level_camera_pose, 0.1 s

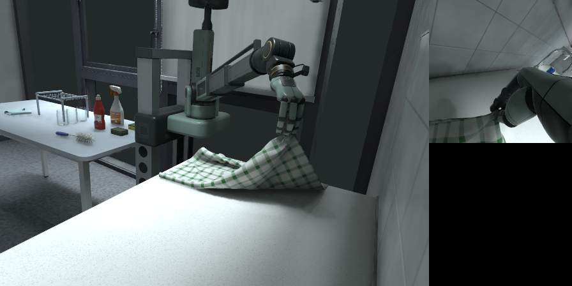R 204 179 705, 1 99 -12, 8 -12 -99, 0, tips 15 39 125, 25 48 125, 5 50 126, -13 47 122. Camera 1292, 2 30 95, 100 -7 0
R551545426501599488508488401000t500500500i500500500m500500500r500500500

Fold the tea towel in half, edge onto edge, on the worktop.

R552541429502599486512486402000t503521492i495488494m500494497r500501500
